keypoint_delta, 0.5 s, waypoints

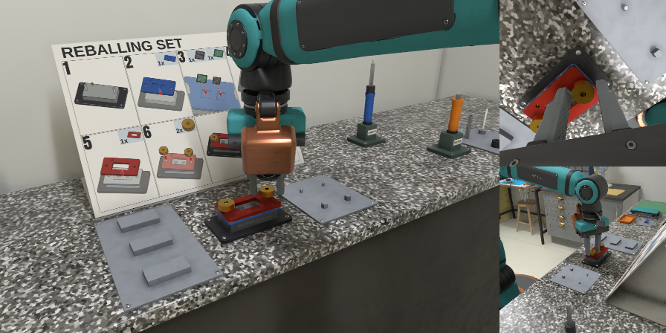R 18 269 542, 0 100 0, 100 0 0, 31. Camera 1228, -1 40 92, 100 3 0

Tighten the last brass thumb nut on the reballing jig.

R500501500530499511469499488
